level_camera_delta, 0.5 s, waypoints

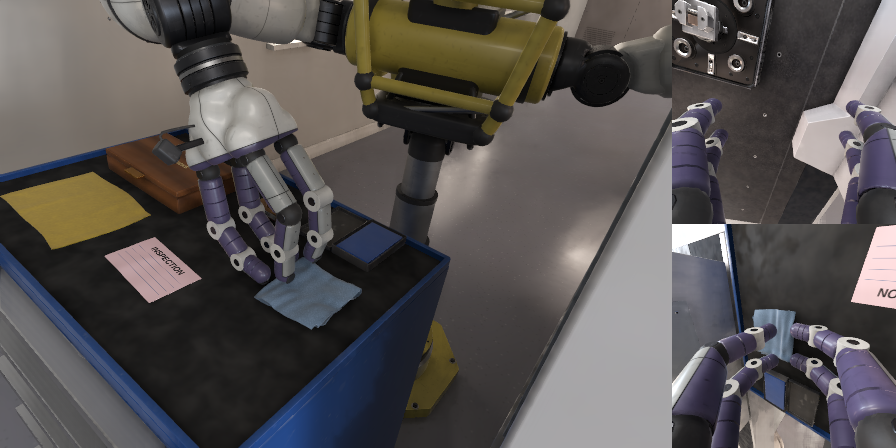R -31 377 495, 42 85 -31, -69 52 50, 21, tips 30 -23 235, 29 23 234, -29 23 234, -29 -23 234. L 901 283 401, 0 100 0, -91 0 41, 202, tips 29 117 235, 29 -117 234, -29 -117 234, -29 117 234. Camera 417, 6 54 84, 99 -10 0

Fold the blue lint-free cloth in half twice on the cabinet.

R489493510523500530519t500491500i500510500m500510500r500490500 L501500500500500500500
